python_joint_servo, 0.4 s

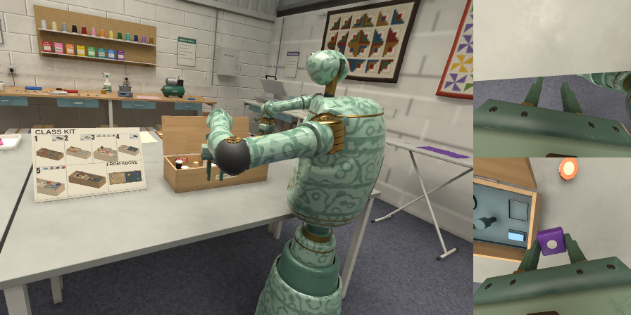R joints 5 99 -9 119 120 -92 73, 352 -446 983, -1 0 -100, -30 -95 1, 47. L joints 83 51 -77 120 -137 119 -32, 414 210 992, 0 0 -100, -87 -49 0, 36. Torso joints 338. Base. Camera 112 1054 1368, 25 -92 -31, -95 -29 10
right.servo_j([0.089, 1.724, -0.161, 2.074, 2.093, -1.600, 1.270])
right.gripper.move(0.047)
left.servo_j([1.454, 0.884, -1.344, 2.095, -2.383, 2.069, -0.566])
left.gripper.move(0.036)
torso.move(0.338)
base.move(0.000, 0.000, 0.000)

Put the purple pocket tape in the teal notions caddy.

right.servo_j([-0.397, 1.864, 0.252, 2.045, 2.090, -1.430, 1.441])
right.gripper.move(0.037)
left.servo_j([1.447, 0.883, -1.345, 2.090, -2.385, 2.063, -0.567])
torso.move(0.340)
